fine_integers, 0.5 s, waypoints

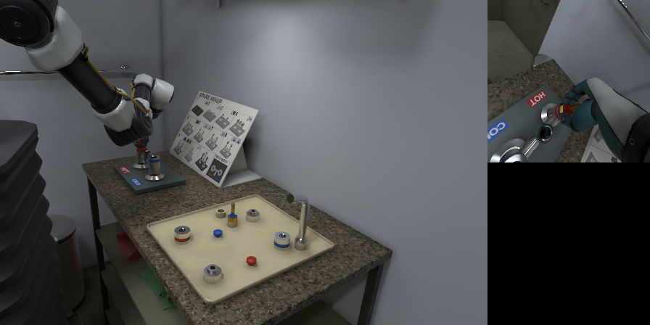R 544 -372 116, -1 0 -100, 80 61 -1, 19, tips 15 29 124, 24 62 125, 6 64 125, -10 40 63, -21 39 57. Base. Camera -697 -352 512, 89 -30 -36, -30 -95 5
54433,-37176,11625,-13926,-28120,96,1929,1498,2880,12387,2372,6186,12525,631,6434,12546,-980,4002,6271,-2088,3921,5651,0,0,0

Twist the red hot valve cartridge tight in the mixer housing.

54563,-37051,11595,-25668,-18087,3,363,1698,5086,11703,2200,5115,12184,579,5132,12050,-977,4005,5876,-2103,4033,5240,-1,-5,-4
